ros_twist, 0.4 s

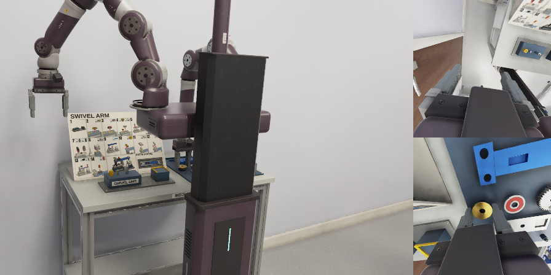R 378 -121 28, -1 0 -100, -1 -100 0, 45. L 268 475 312, 0 1 -100, 0 -100 -1, 94. Base. Camera -1060 650 551, 83 -52 -23, -51 -86 7

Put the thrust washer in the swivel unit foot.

right_twist: {linear: {x: -0.042, y: 0.167, z: 0.086}, angular: {x: 0.00, y: -0.01, z: 0.57}}
right_gripper: {position: 0.039}
left_twist: {linear: {x: 0.000, y: 0.000, z: 0.000}, angular: {x: 0.00, y: 0.00, z: 0.00}}
left_gripper: {position: 0.094}
cmd_vel: {linear: {x: 0.000, y: 0.000}, angular: {z: 0.000}}
